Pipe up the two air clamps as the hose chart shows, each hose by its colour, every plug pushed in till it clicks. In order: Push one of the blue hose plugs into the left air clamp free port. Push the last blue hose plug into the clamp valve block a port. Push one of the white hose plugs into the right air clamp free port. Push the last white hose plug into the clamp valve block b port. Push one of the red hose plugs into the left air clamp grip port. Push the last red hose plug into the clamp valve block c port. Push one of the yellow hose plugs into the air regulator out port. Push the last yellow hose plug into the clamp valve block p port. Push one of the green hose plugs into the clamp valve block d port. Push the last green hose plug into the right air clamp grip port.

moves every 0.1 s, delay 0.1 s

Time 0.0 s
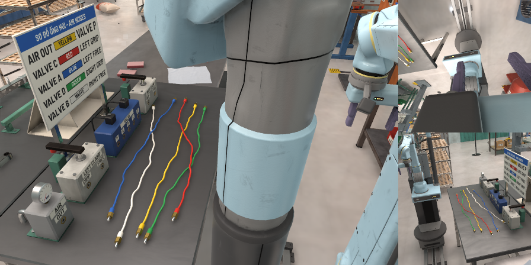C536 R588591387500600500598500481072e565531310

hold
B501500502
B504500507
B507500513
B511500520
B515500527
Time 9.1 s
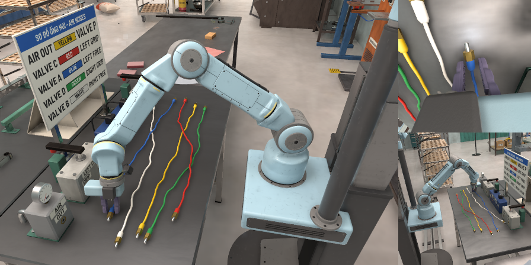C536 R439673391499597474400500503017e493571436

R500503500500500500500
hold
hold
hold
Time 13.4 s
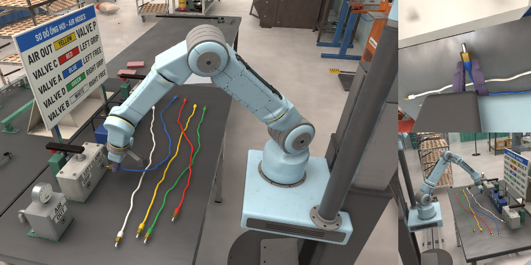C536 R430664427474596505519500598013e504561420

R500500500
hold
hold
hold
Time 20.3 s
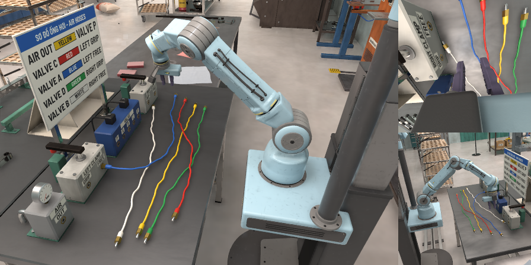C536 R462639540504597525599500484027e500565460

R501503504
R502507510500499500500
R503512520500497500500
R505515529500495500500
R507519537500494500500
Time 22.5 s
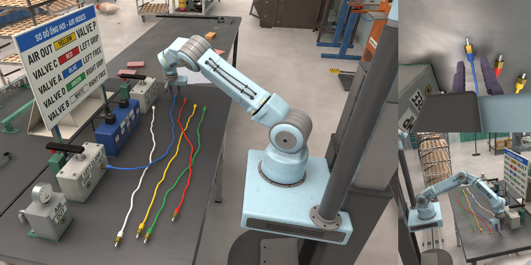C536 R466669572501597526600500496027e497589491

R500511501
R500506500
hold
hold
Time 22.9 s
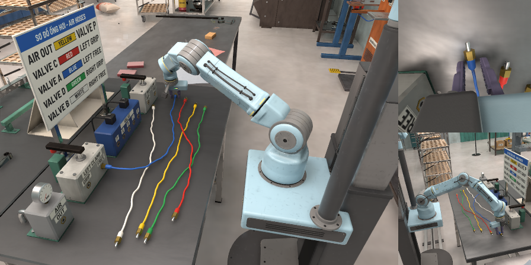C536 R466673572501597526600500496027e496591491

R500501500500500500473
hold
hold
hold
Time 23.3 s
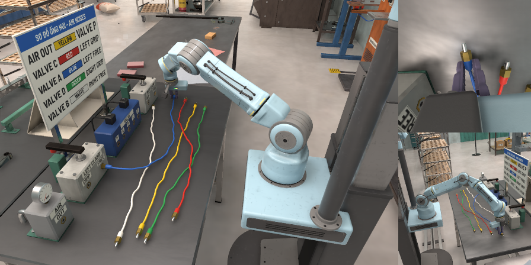C536 R466673572501597526600500496013e496591491

hold
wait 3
R500494499
R499484496
R499470488500497500500e502479485
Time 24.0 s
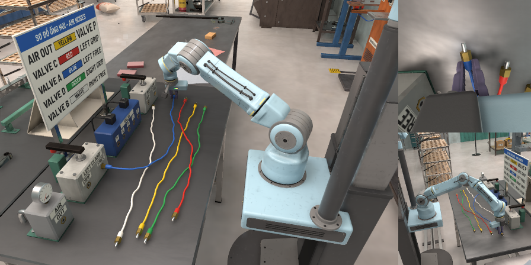C536 R466672572501597526600500496013e497589490

R498462477500492500500e505468477
R496465468500487500500
R494470462500482500500
R494476458500481500500
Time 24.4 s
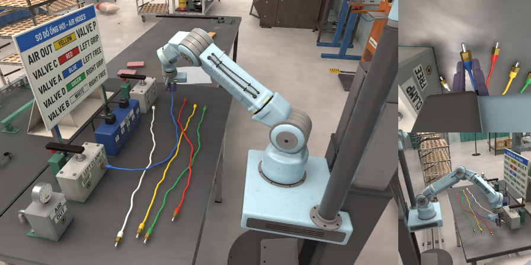C536 R465657561497596526599500511013e501573479

R493480455499481500500
R493486457499482499500
R493491464500484499500
R496495479500491500500
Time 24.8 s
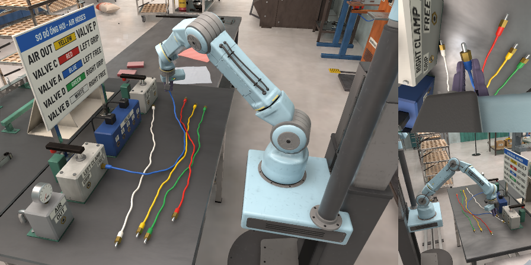C536 R462650543490597524593500538013e507561469

hold
hold
hold
hold
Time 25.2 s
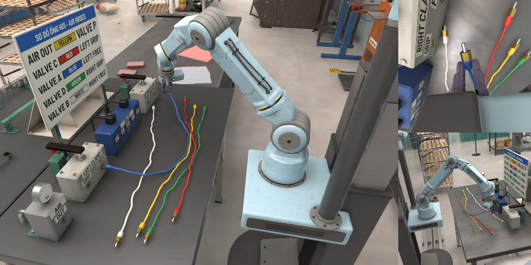C536 R462649539489597524591500542013e508560468

R497497486500494500500
R494495470500488500500
R493494459500485500500
R492496457500483500500
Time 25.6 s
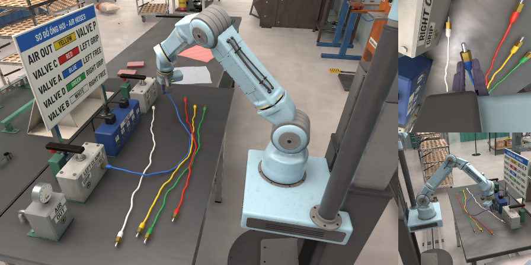C536 R460647531486597522585500553013e511556463

R491498456500482500500
R491499455500482500500
R491501456499482500500
R492503456500482500500
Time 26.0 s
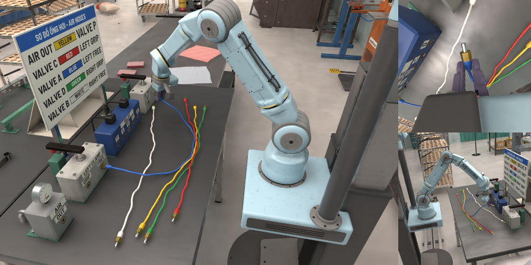C536 R456647511481596518568500574013e516550456

R491506456500483500500
R490507456500483500500
R489509458500482500500
R488512458500482500500
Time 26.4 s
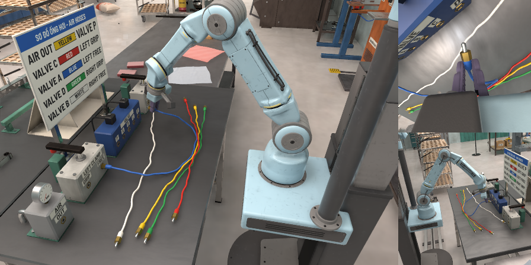C536 R453649492477596512546500589013e518548452

R486516459500483500500
R484519460499484500500
R481523467499489500500
R480525476500494500500
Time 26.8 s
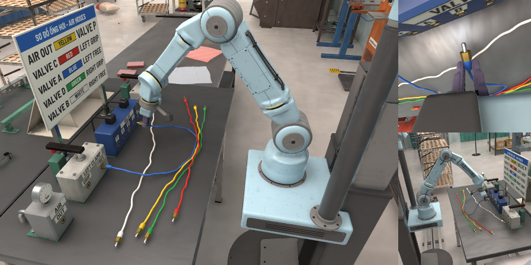C536 R446657474474597506522500598013e513552449

R483519486
R487511495
R493505500
hold
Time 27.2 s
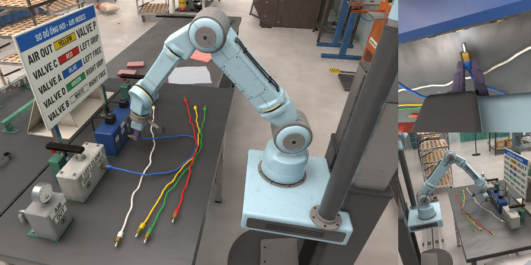C536 R440664469474597505519500598013e507556448

hold
hold
hold
hold
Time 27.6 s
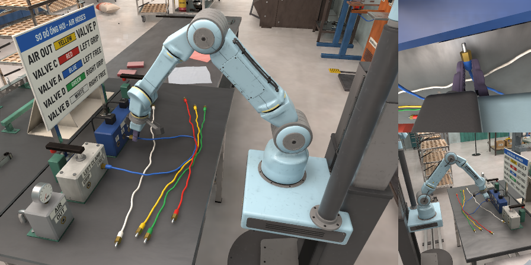C536 R439664469474597505519500598013e507556448

hold
R496499501
R492499502
R490500502
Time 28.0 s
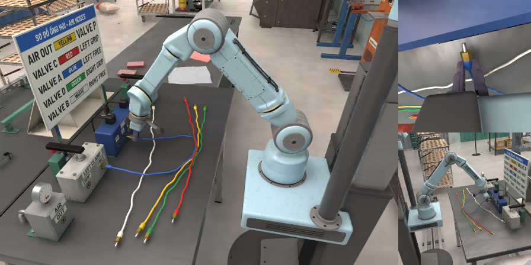C536 R438664470474597505519500598013e506557448

R490500502e494505497
R490499502
R489499502
R488499502
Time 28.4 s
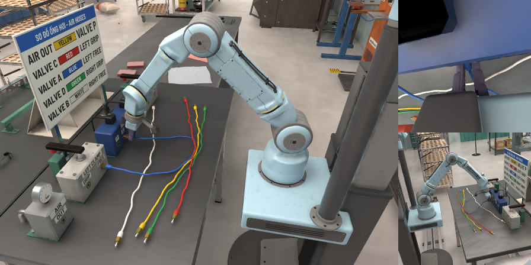C536 R435664470475597505519500598013e503559447

R487499503
R490499502
R492499502
hold
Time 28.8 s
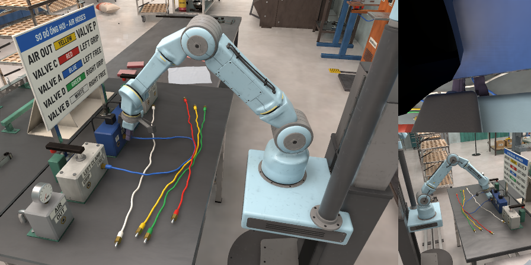C536 R433664471476597505520500598013e502561447

hold
R497499501
R500499500
R501499500
hold
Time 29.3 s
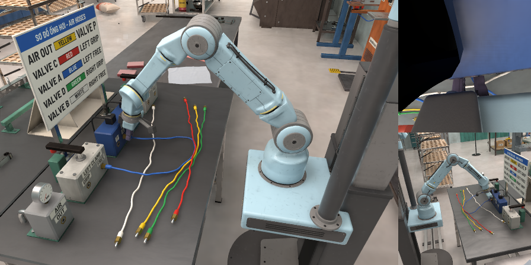C536 R433664471475597505519500598013e503560447

hold
hold
R500498500500500500515
R499498500500500500514
hold
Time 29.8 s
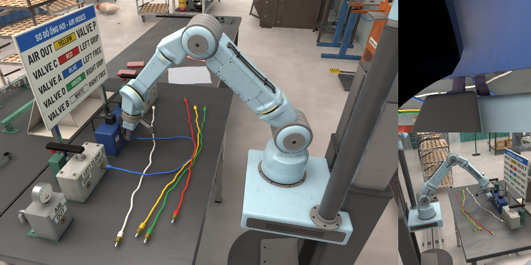C536 R433664471475597505519500598024e503560447

hold
hold
hold
R501494500
R504487499
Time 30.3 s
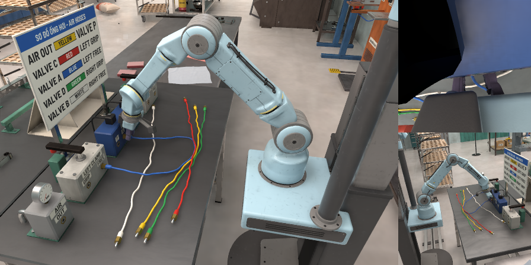C536 R433663471475597505519500598027e503559447

R510480501500504500500
R513477505499509498500
R512480508499514497500
R509487509499517497500
